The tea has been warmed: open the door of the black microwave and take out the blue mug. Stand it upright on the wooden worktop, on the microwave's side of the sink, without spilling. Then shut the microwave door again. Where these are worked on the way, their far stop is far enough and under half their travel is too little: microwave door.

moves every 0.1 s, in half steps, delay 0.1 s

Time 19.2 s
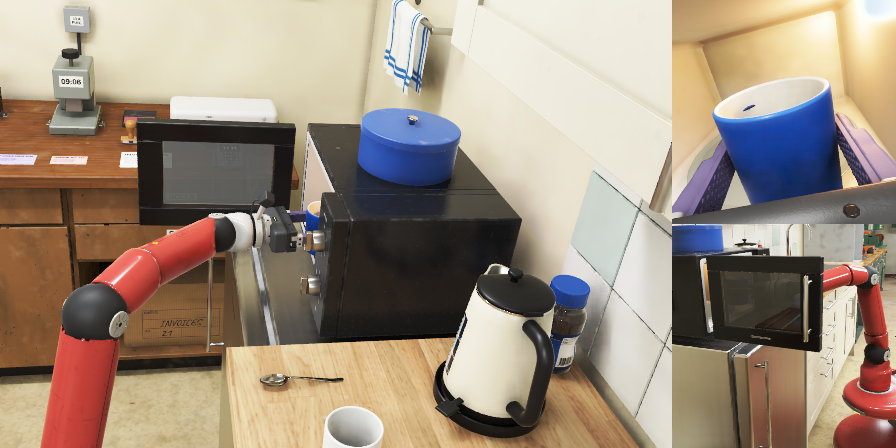C528 R512681577595500530530500405078e421678480

R414488422
R424488411500506500500
R436488403500506500500
R449488398500506500500
R460488391500508500500
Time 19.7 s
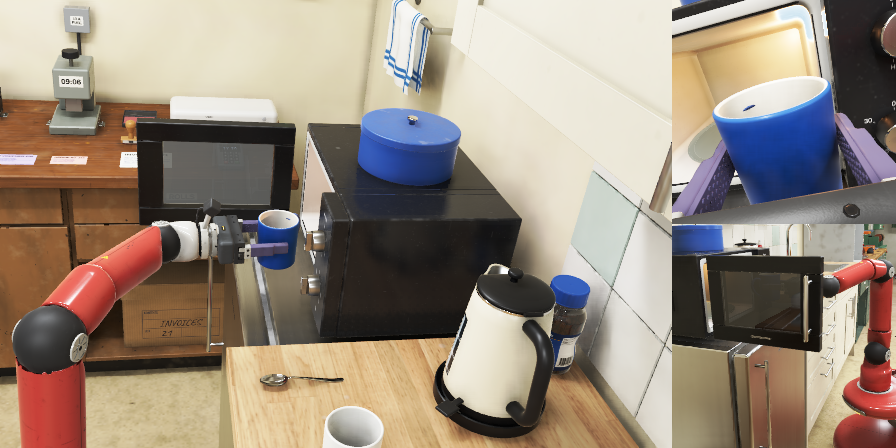C528 R489679553597499526526500403078e411674451

R473490386500510500500
R486492384500510500500
R501492380502510500500
R515492383500512500500
R536494389500514500500
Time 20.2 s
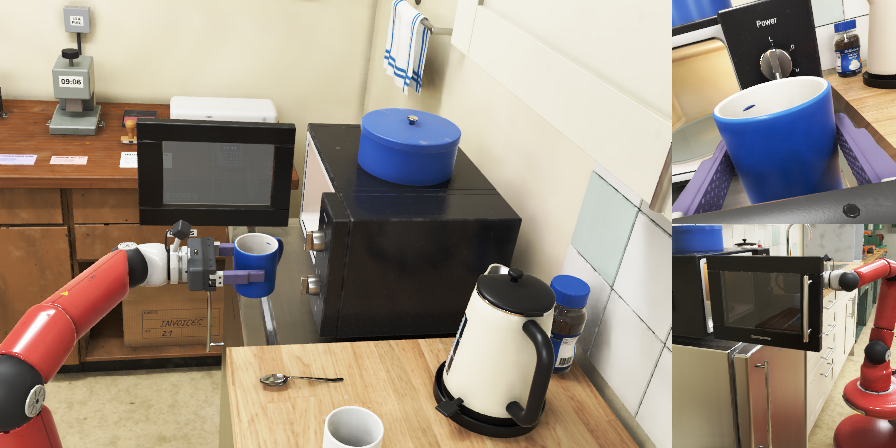C528 R484677526598500519519500402078e406678431

R555496398500516500500
R573496409500516500500
R587496422500514500500
R599498436500514500500
R602500449500514500500
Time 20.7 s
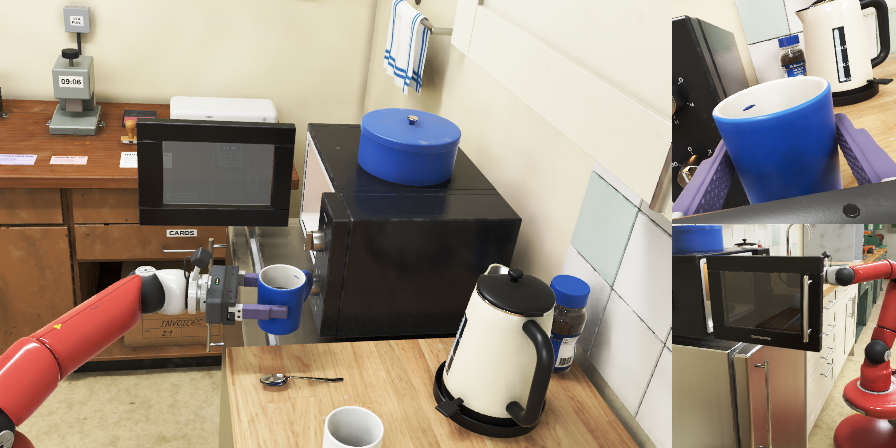C528 R500676501600500506506500400078e401682420

R604500462500514500500
R603500469500512498500e529482554
R600502477500510498500
R594502484500508500500
R583504488500508500500
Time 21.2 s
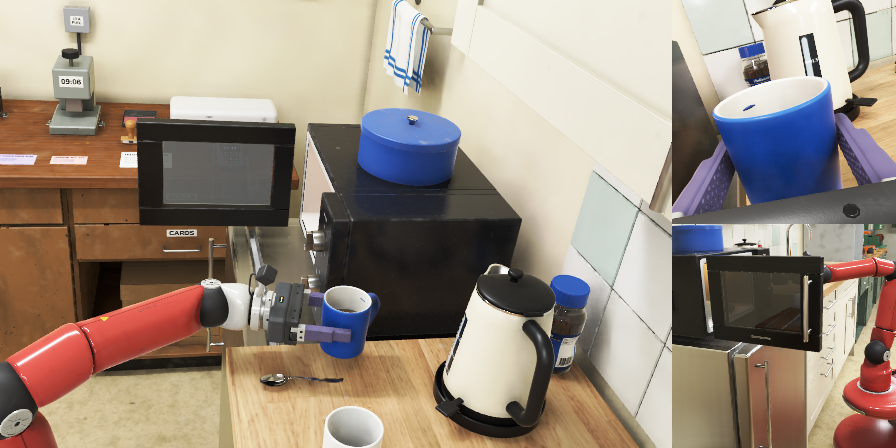C528 R527677490600500494494500400078e406677432

R570508492500506498500
R550518495500504498500
R529528497
R512530500
R504524501
